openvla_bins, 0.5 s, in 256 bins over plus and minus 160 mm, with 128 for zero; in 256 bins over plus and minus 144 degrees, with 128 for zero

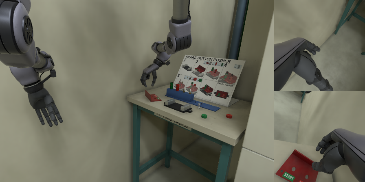R 79 -42 1118, -2 95 30, -96 7 -26, 32, tips 15 23 125, 23 70 126, 5 70 125, -11 40 66, -27 38 60. L -322 114 679, 46 88 -13, 26 -27 -93, 96, tips 15 12 123, 26 -105 124, 5 -106 125, -16 -106 122, -40 -102 103. Base. Camera 1253, 1 -95 -30

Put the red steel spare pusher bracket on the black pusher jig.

127 142 133 128 124 127 85 128 128 128 128 128 128 128 128 128 128 128 128 128 128 128 128 128 128 128 128 128 255 128 128 128 128 128 128 128 128 128 128 128 128 128 128 128 128 128 128
